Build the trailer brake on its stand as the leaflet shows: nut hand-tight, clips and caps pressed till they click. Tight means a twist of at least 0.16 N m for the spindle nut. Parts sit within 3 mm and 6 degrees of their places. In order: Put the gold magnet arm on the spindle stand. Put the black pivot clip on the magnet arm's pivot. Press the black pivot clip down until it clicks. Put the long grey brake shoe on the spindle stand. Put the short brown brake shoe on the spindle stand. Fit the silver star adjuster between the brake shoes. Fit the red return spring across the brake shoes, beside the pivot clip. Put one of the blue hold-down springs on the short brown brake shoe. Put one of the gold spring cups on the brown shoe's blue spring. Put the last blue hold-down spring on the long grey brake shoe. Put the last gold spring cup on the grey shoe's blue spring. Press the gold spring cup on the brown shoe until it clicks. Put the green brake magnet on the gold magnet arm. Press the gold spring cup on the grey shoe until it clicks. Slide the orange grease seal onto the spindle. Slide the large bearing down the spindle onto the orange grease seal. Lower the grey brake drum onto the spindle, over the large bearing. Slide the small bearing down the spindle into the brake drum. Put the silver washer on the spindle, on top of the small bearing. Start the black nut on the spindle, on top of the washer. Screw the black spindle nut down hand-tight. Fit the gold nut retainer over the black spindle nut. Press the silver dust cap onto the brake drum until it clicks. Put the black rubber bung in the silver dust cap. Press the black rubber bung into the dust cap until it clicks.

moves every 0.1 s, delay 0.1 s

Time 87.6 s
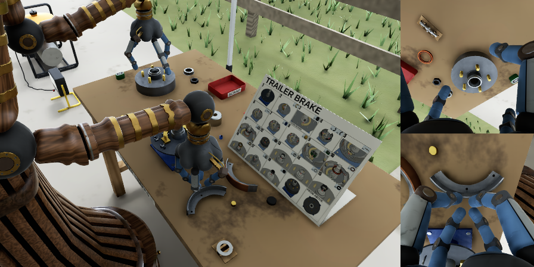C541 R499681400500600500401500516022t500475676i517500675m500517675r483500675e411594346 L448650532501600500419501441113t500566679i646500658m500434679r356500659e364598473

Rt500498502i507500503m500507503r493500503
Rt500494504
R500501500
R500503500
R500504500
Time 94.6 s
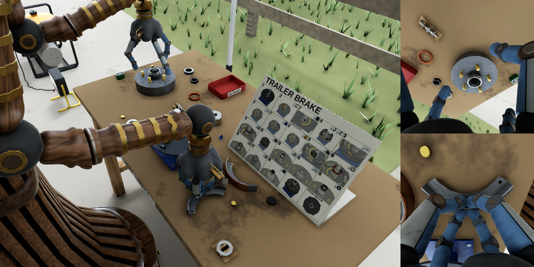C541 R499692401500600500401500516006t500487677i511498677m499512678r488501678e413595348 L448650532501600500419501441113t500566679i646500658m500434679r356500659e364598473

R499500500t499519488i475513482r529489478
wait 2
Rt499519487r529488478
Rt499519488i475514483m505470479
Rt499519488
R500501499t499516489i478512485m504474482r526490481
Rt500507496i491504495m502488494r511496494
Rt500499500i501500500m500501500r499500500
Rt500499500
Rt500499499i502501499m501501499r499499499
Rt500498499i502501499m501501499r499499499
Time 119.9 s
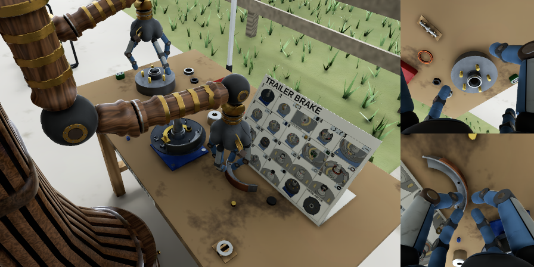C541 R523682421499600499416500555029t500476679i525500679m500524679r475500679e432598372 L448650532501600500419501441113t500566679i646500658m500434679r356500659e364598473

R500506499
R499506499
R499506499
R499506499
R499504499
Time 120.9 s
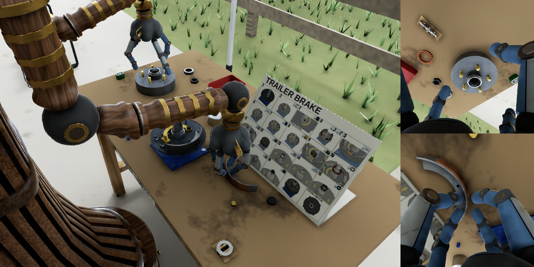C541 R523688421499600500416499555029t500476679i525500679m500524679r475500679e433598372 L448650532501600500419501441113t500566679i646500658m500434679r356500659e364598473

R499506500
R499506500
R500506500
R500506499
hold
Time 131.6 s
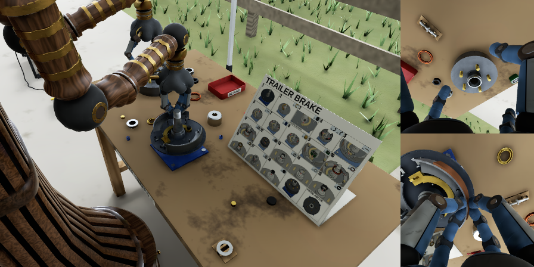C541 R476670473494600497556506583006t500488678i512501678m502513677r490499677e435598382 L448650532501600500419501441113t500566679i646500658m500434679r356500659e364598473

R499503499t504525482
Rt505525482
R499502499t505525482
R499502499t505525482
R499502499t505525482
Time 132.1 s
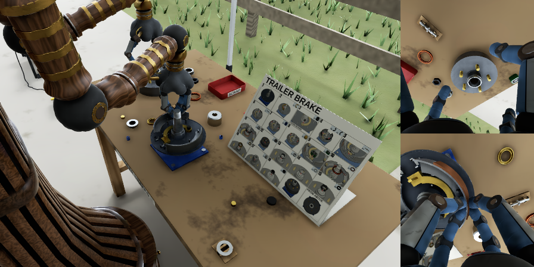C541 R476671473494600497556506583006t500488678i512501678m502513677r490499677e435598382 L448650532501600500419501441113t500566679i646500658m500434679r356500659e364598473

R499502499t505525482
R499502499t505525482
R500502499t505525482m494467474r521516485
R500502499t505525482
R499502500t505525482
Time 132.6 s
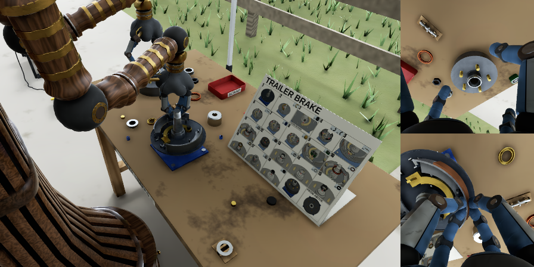C541 R476672473494600497556506583006t500488678i512501678m502513677r490499677e435598382 L448650532501600500419501441113t500566679i646500658m500434679r356500659e364598473

R499502500t505525482
R500502499t505525482
R500502499t505525482
R499502499t505525482
R499502499t505525482
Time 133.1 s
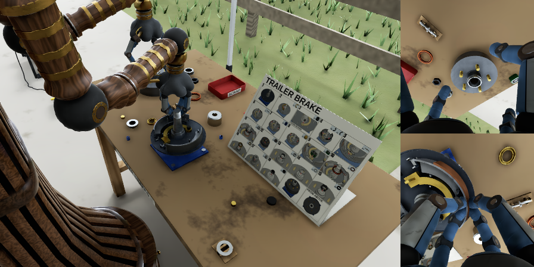C541 R476673473494600497556506583005t500488678i512501678m502513677r490499677e435598382 L448650532501600500419501441113t500566679i646500658m500434679r356500659e364598473

R499502499t505525482
R500502499t505525482
R500503500t505525482
R499503500t505525482
R499502499t505525482m493467474
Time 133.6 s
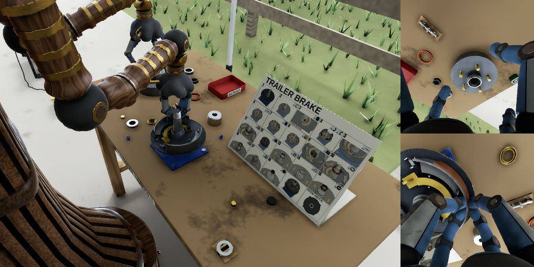C541 R476674473494600497556506583005t500488678i512501678m502513677r490499677e435598382 L448650532501600500419501441113t500566679i646500658m500434679r356500659e364598473

R499500499t506525482
Rt506525482
Rt506525482
Rt506525482
Rt506525482
Rt506525482
Rt503515491i479495487m496480487r513508492
Rt500501499i498499499m500498499r501501499
Rt500499500i501500500m500501500r499500500
Rt500499500i501499500m500501500r499500500
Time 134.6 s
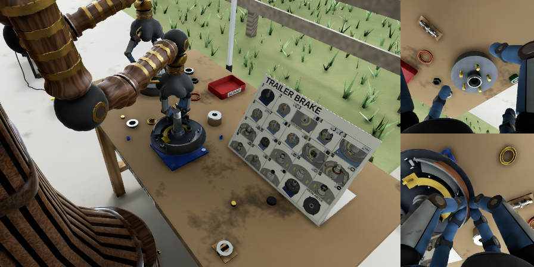C541 R476674473494600497556506583008t500486678i513502678m502514678r489498677e435598382 L448650532501600500419501441113t500566679i646500658m500434679r356500659e364598473

Rt500499499i501499499m499501499r498501499
Rt500498499i502499499m499502499r498501499
Rt500496499i503499499m499503499r496501499
Ri503498500
Rt500498500i502499500r497501501
Ri502500500m500500501
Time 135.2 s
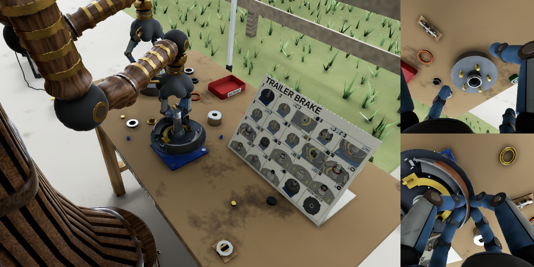C541 R476674473494600497556506583017t500482677i517501677m501518677r484499676e435598382 L448650532501600500419501441113t500566679i646500658m500434679r356500659e364598473

Rt500500501i501500500
Rm500499500
R499501499
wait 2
R499496499 Lt500495500m500505500r498500498
R499490499 Lt500489500m500511500
R500483499i501500501m500501501 Lt500488500m500512500
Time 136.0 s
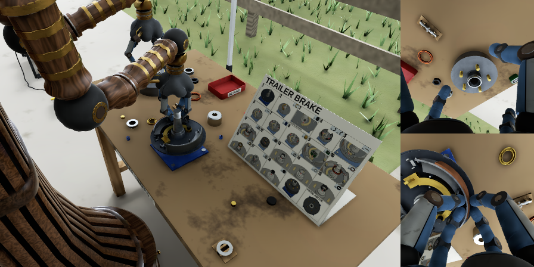C541 R476673473494600497556506583016t500482678i518501678m501518677r483499677e435598382 L448650532501600500419501441108t500564679i646500658m500436679r356500660e364598473

R501476499t500499500m499502501r498500501 Lt500488500m500512500
R504471501t500498501i502499501 Lt500488500m500512500
R509469504m499502501r497501502 Lt500488500m500512500
R515469507r498501501 Lt500487500m500512500
R520471509 Lt500487500m500512500
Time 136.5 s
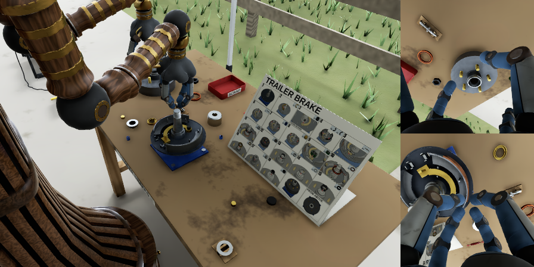C541 R479658474494600497556506583020t500480679i520500679m500520678r480500679e436598383 L448650532501600500419501441069t500543679i646500658m500455679r357500660e364598473

R523474511 L501501498500501500500t500487500m500512500
R525476512 L503501497500502500500t500487500m500512500
R526477512 L506502495500504500500t500489500m500513500
R527478512500501500500 L509503494500505500500t500494500m500512500
R529481512500503499500 L511504492500507500500t500496499m500506499
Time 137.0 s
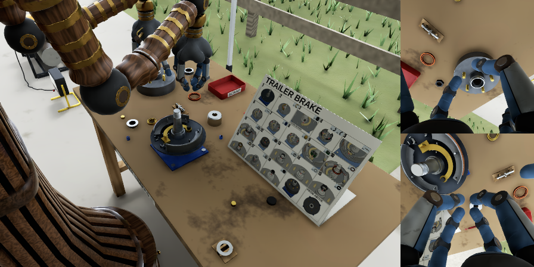C541 R492644481494600497556506583021t500480679i521500679m500520678r480500679e446595393 L450650531501600500417500445031t500524679i646500658m500473680r357500660e365598473

R531483512500505499500 L514505491500509500500t500497499m500504498
R533486512500507499500 L516506489500510500500t500499500m500502500r496500496
R534488512501508499500 L518506488500510499500
R534489512501508498500 L519506488500511499500
R534489512501508498500 L520505487500512500500
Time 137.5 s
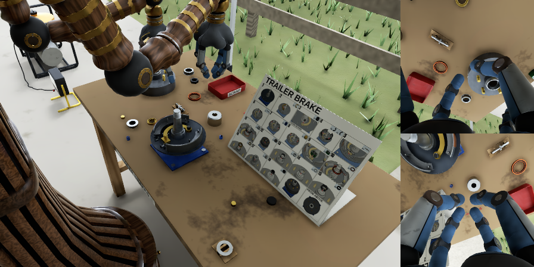C541 R511635488495600498566505575021t500480679i521500679m500520678r480500679e458590404 L459653526501600500408501460023t500521679i646500658m500478679r357500660e369598475

R534489512501507498500 L519505487500512500500
R534490512501508498500 L519505489500511499500
R534490512501508498500 L520506488500511499500
R534489512501508498500 L519507487500511500500
R534488511501508498500 L517505489500510500500
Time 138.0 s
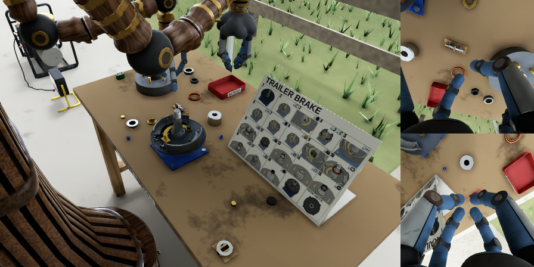C541 R530630494497600499576503565021t500480679i521500679m500520678r480500679e470582413 L470656519500600500402500482023t500521679i646500658m500479679r357500660e375597477

R534489511501508498500 L514504491500509499500
R530490510501507498500 L512503492500507499500
R524492508500506498500 L510503493500506499500
R516495506500504498500 L506503495500504500500
R510496503501502499500 L503502497500503500500
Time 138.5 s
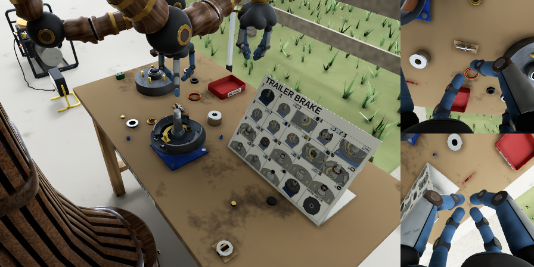C541 R547624500499600499584501554021t500480679i521500679m500520678r480500679e480572422 L478658514500600500400500497023t500521679i646500658m500479679r357500660e380596479

R504498501501501499500
hold
hold
hold
hold
hold
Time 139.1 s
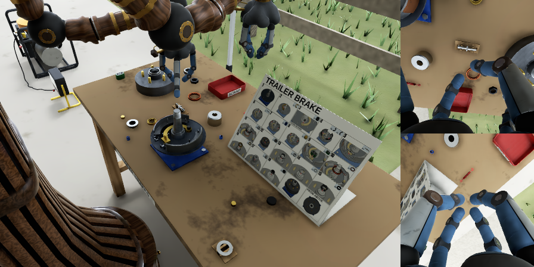C541 R549624501500600500585500553021t500480679i521500679m500520678r480500679e482570423 L478659514500600500400500498023t500521679i646500658m500479679r357500660e380596479

L500500498
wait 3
Li501500499
Li487500510
hold
Li487500510
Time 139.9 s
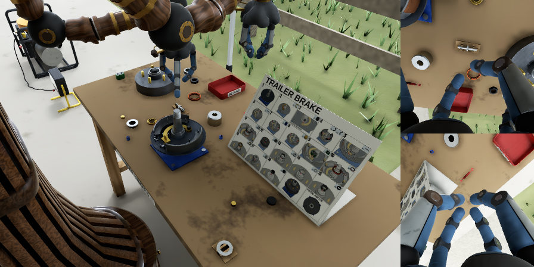C541 R549624501500600500585500553021t500480679i521500679m500520678r480500679e482570423 L478658514500600500400500498023t500521679i644500659m500479679r357500660e380596479

Li486500509
hold
Li492500505
Li494500503
hold
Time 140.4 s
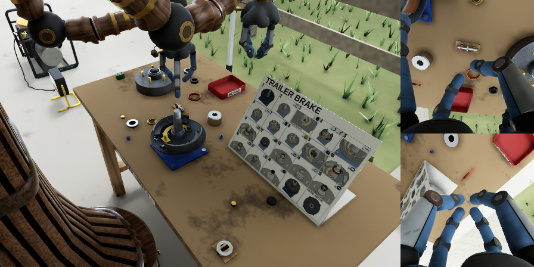C541 R549624501500600500585500553021t500480679i521500679m500520678r480500679e482570423 L478658514500600500400500498023t500521679i624500673m500479679r357500660e380596479

hold
L499504500i497500501
L499509499
L499515499i497500500
L499521499i498500500
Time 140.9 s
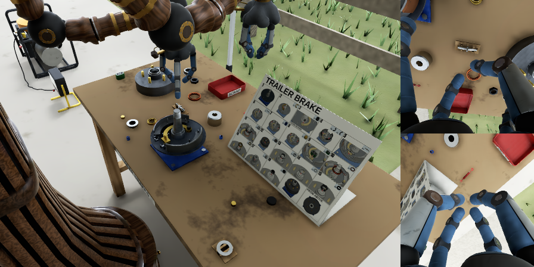C541 R549624501500600500585500553021t500480679i521500679m500520678r480500679e482570423 L478660514500600500400500498023t500521679i618500676m500479679r357500660e380596479

L499526499
L499530499
L498532499
L498532500
L499528500
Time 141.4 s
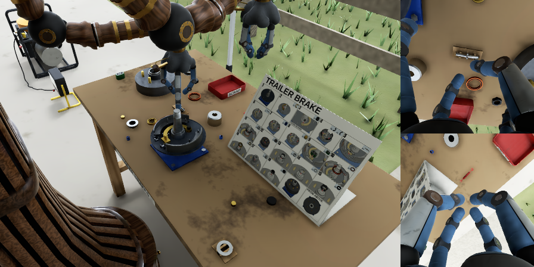C541 R549624501500600500585500553021t500480679i521500679m500520678r480500679e482570423 L478675514500600500400500498023t500521679i616500676m500479679r357500660e381595479

L499522499
L499516499
L499511499
L499505499
hold
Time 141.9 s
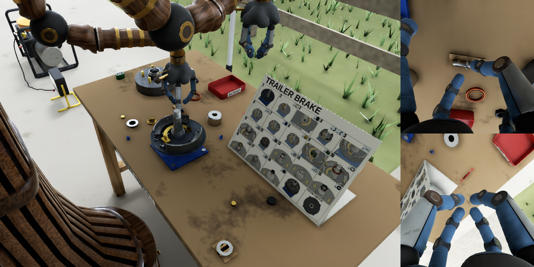C541 R549624501500600500585500553021t500480679i521500679m500520678r480500679e482570423 L478686514500600500400500498023t500521679i616500676m500479679r357500660e382595480

hold
L499502499
L499504499
L500506499
L500506499
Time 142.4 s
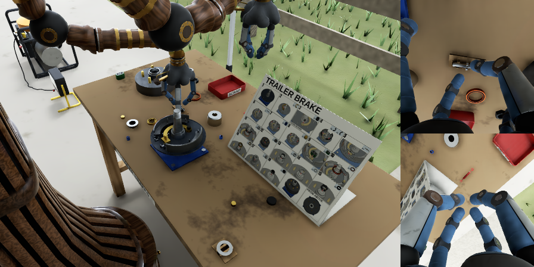C541 R549624501500600500585500553021t500480679i521500679m500520678r480500679e482570423 L478687514500600500400500498023t500521679i616500676m500479679r357500660e382595480

L499506499
L499505500
L499506500
L500505499
L500504499
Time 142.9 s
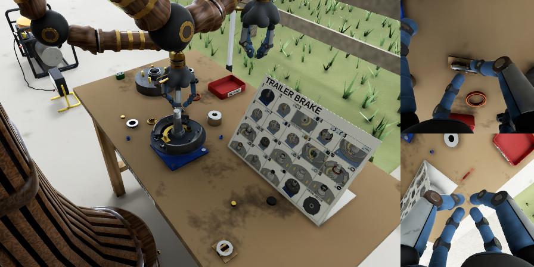C541 R549624501500600500585500553021t500480679i521500679m500520678r480500679e482570423 L478690514500600500400500498023t500521679i616500676m500479679r357500660e383595480

hold
L499503500
L499503500
L499503499
L500503499
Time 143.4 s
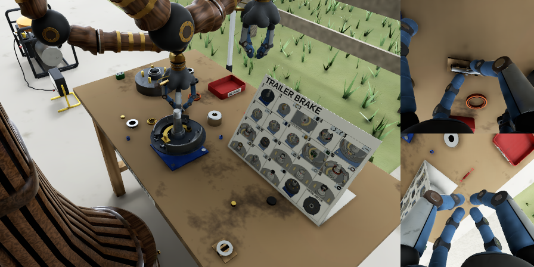C541 R549624501500600500585500553021t500480679i521500679m500520678r480500679e482570423 L478692514500600500400500498023t500521679i616500676m500479679r357500660e383595480

L500504499
hold
hold
L499500500t500496500m500504500
Lt500487497m500510496
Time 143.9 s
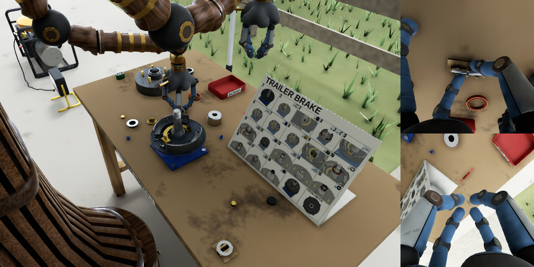C541 R549624501500600500585500553021t500480679i521500679m500520678r480500679e482570423 L478693513500600500400500498023t500521679i616500676m500479679r357500660e383595480

Lt500486496m500511495
Lt500485494m500512494
Lt500485494m499512494
Lt500485493m499513493
Lt500483492
hold
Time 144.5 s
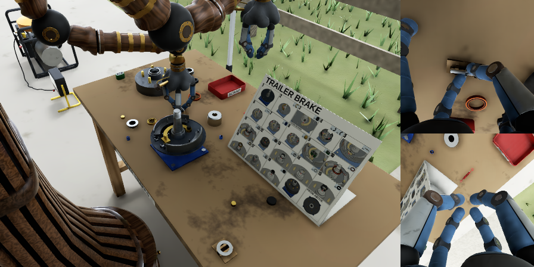C541 R549624501500600500585500553021t500480679i521500679m500520678r480500679e482570423 L478693514500600500400500498009t500512679i616500676m500483679r357500660e383595480

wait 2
L501500500
L500498500
L500496500
L500493500
L500490500
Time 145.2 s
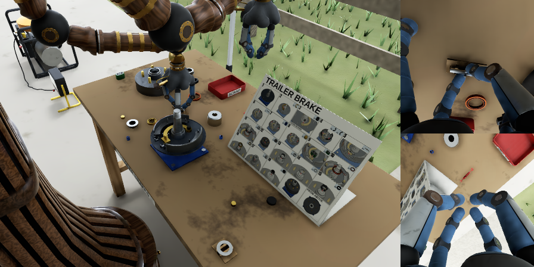C541 R549624501500600500585500553021t500480679i521500679m500520678r480500679e482570423 L477692514500600500400500499009t500510679i616500676m501481680r357500660e383595480

L500488499
L499485499
L499480499
L499473500
L499468500
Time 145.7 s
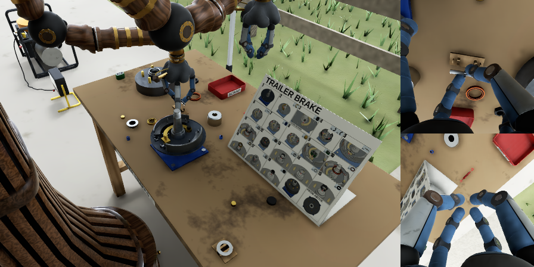C541 R549624501500600500585500553021t500480679i521500679m500520678r480500679e482570423 L478682513501600500400501498009t500508679i616500676m499480680r357500660e381596479

L500467499
L500468499
L499472499
L499478499
L499488499
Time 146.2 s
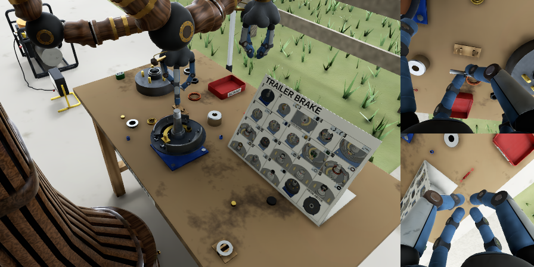C541 R549624501500600500585500553021t500480679i521500679m500520678r480500679e482570423 L478665513501600500400501498009t500508679i616500676m499480680r357500660e379596478

hold
hold
L497499496500500499500
L493497491501500498500
R499500499 L489496484501501497500
